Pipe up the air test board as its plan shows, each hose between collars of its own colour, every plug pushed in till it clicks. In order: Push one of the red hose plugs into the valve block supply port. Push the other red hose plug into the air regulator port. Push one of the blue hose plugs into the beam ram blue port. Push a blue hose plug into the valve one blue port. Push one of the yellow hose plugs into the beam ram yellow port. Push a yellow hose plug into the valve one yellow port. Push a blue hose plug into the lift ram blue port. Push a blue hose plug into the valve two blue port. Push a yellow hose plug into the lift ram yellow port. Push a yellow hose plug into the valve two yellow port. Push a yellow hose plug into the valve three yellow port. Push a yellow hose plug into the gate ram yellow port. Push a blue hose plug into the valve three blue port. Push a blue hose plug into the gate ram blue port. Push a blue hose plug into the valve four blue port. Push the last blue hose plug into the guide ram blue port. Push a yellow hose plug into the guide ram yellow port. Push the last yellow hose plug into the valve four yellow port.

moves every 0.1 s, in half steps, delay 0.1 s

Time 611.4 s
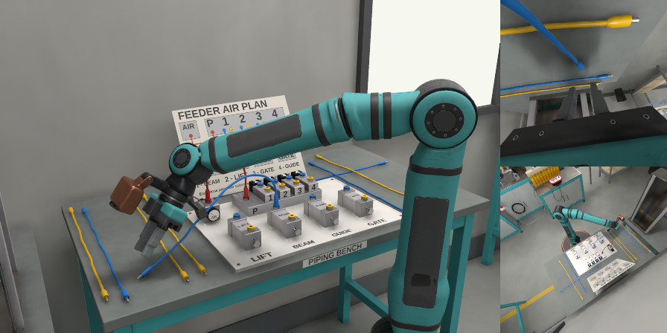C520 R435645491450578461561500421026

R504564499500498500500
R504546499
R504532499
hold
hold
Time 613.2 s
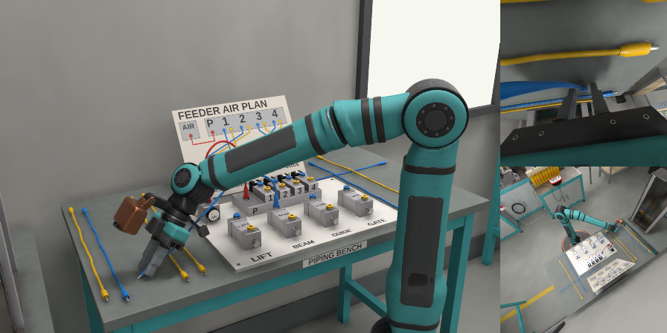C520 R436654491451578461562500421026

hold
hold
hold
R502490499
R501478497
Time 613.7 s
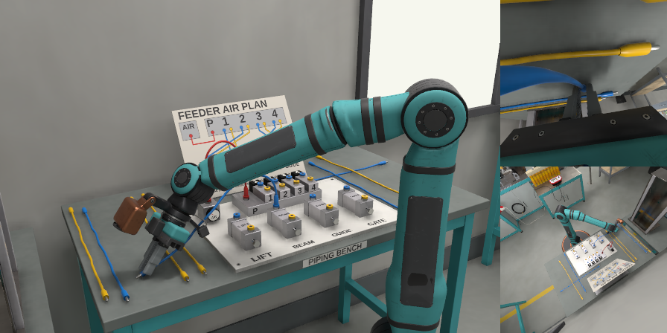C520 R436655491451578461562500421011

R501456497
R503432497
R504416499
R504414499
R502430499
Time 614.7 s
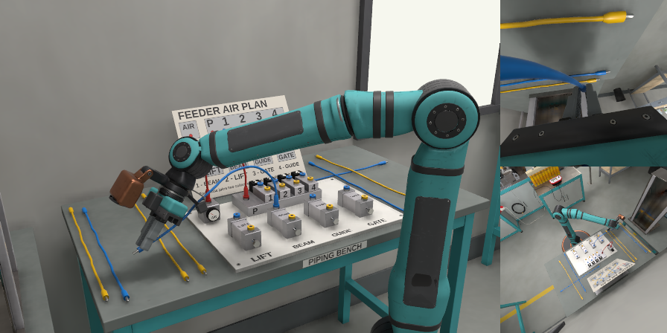C520 R436638491451578461562500421011

R509482508500502500500
R519464521497504499500
R543438549491512490500
R566418576484522482500
R583408595474540472500
R590406604469556468500
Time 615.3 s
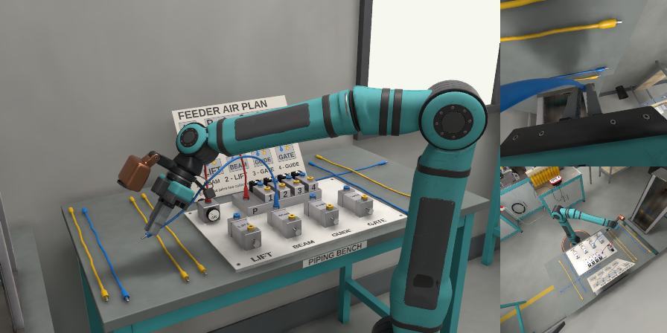C520 R443628500452578460554490416011

R590414604464572467500
R587418602465580469500
R588422600465584469500
R588424600464584467500
R589424602461582464500
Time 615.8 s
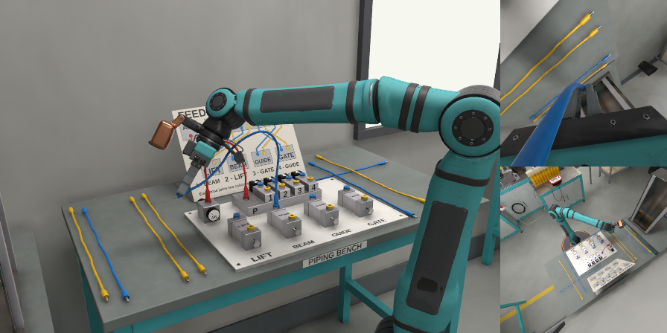C520 R460613520450579465505463407011

R590424604460580460500
R590426604458580459500
R592428603459580458500
R591430601459580458500
R590434599459578458500
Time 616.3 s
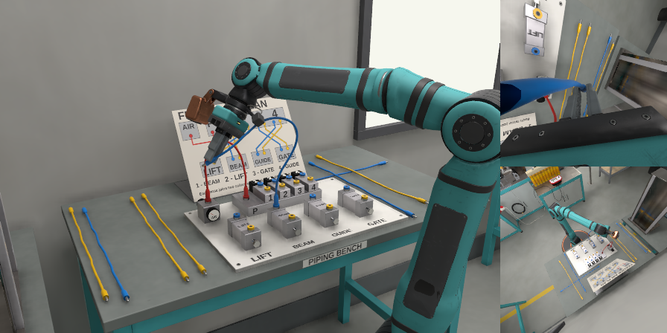C520 R476600539453582469451446432011

R588440598459578458500
R584450593458578459500
R579462588455576458500
R573476584453574456500
R565496584449568453500
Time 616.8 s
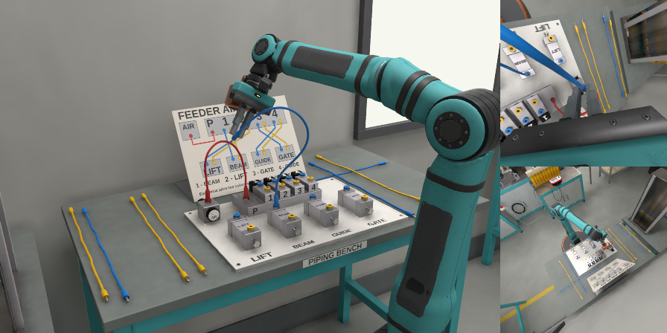C520 R491591556459585467415451482011

R558516584446564450500
R553542588444558444500
R548564592446552442500
R543592595454542448500
R536610593463530457500
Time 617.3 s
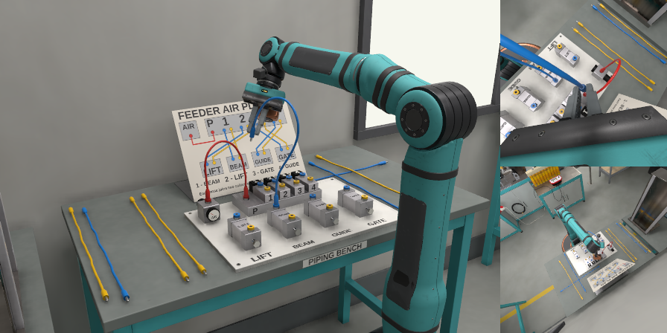C520 R500597571470583453405480525011

R527604573476518472500
R517582547
R509550522
hold
hold
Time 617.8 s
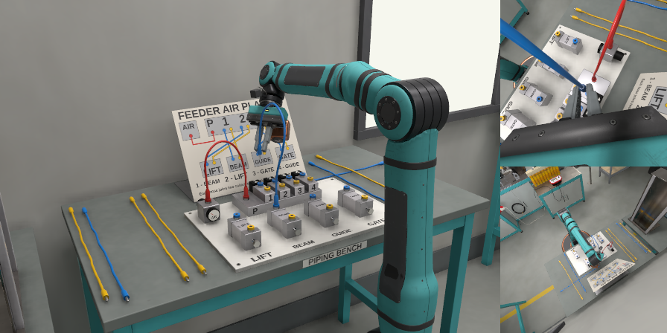C520 R505613582478580445407499536011

hold
hold
hold
R502518499
R502540499
R502564499
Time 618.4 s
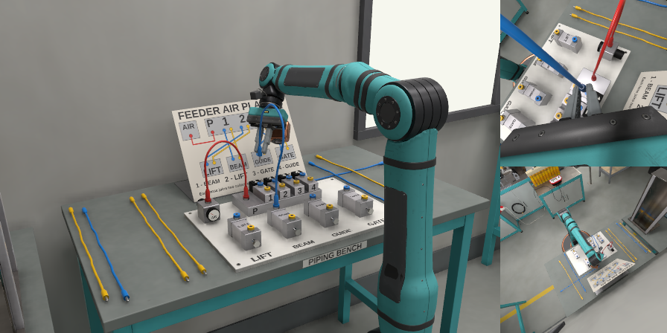C520 R505614583478580445407499536011

R502576499
R502574499
R501564497
R501548497
R503534497502500499500
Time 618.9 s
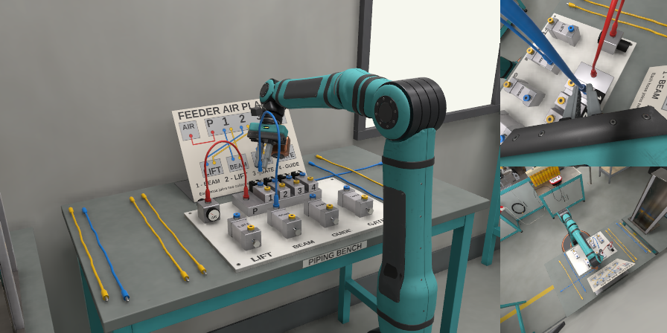C520 R504627583478580444407499536011

R504524499
R502520499
R501520497502500499500
R501524497
R501528497504500499500
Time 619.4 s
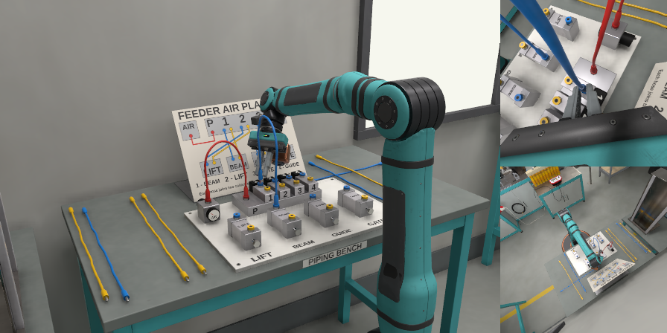C520 R505632583478581445407499536011

R501532496
R501526496
R501524496503500497500
hold
hold
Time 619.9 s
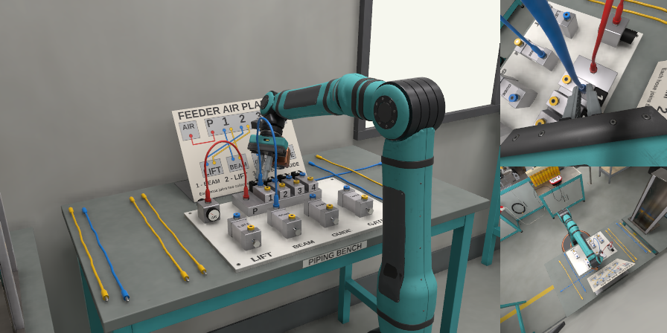C520 R504635583477581446407499537011

hold
R501508497502500499500
R502502499500500500514
R502500499
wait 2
R504492499
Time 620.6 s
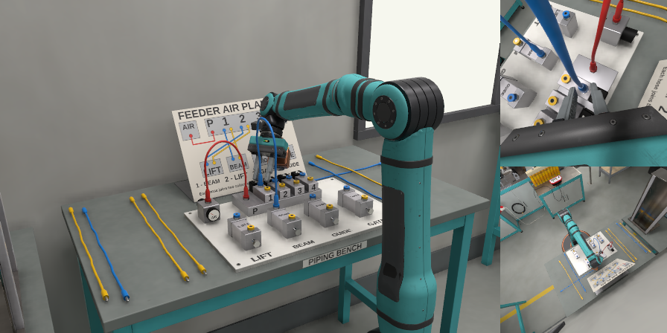C520 R505636583478581445407499537025

R506480506
R509462514
R512422524
R512384525
R509350522
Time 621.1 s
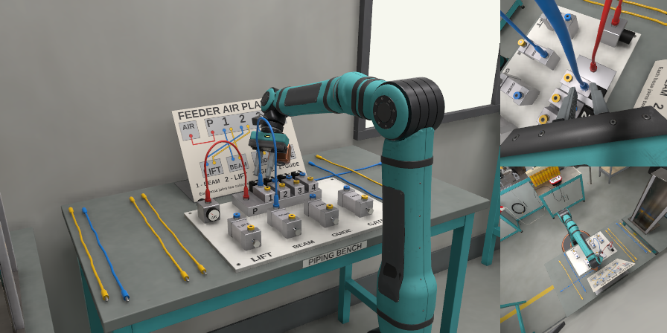C520 R505631584478581445407499537025

R507332515
R504322507506500498500
R503320503513504496500
R500324500532508496500
R494332500552512498500
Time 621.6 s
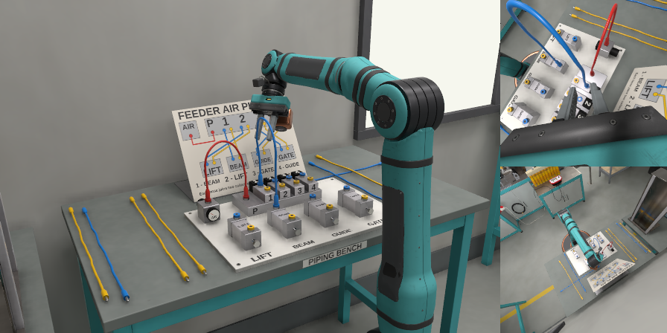C520 R507602588478582448407499537025

R475354500570512503500
R454384502582510507500
R424428505587500510500
R397472507588490508500
R373512509587480502500
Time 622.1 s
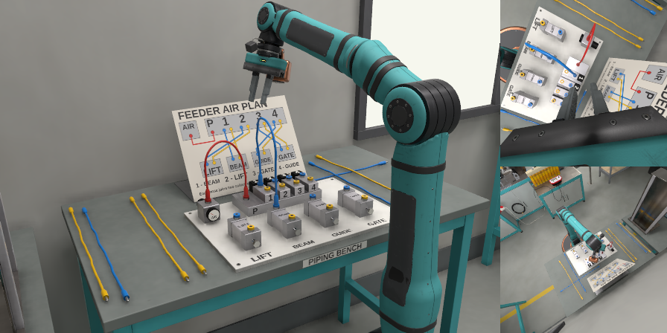C520 R501577589475596486410482539025

R354542511580476495500
R347562509572476490500
R343576508565478486500
R343586508560480485500
R345590507556480486500
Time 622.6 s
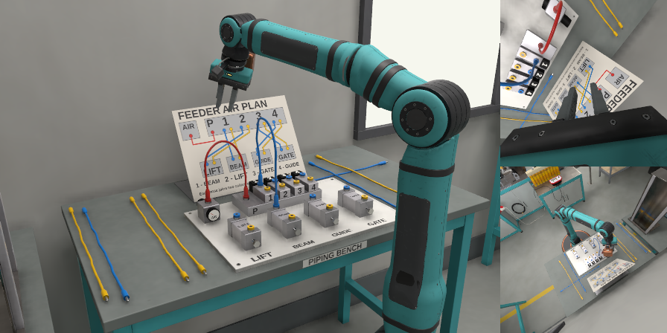C520 R476583591478592531405472515025

R347594507555478487500
R349598506553474487500
R349602508551468488500
R349604508548464487500
R352608509544460486500
